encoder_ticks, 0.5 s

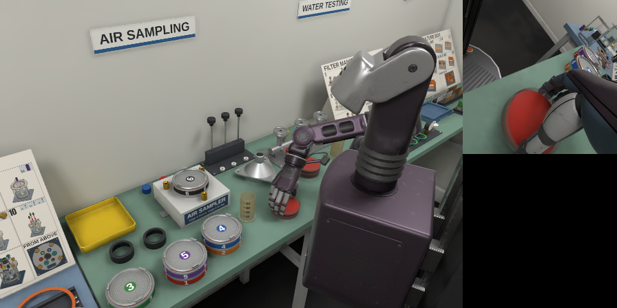R joints 102 103 -125 122 114 -59 -79, 263 -298 806, 0 2 -100, 9 100 2, 81, tips 13 -12 103, 18 83 105, 4 84 105, -11 81 102, -24 76 91. Torso joints 584. Base. Camera 47 478 1487, 39 -75 -54, -88 -47 1
3209,3216,627,3441,3349,1378,1151,81,13,-12,103,18,83,105,4,84,105,-11,81,102,-24,76,91,584,0,0,2048

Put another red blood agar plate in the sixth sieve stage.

3226,3252,723,3478,3365,1306,1232,67,12,3,107,18,73,106,4,78,106,-11,79,102,-24,76,92,584,0,0,2048
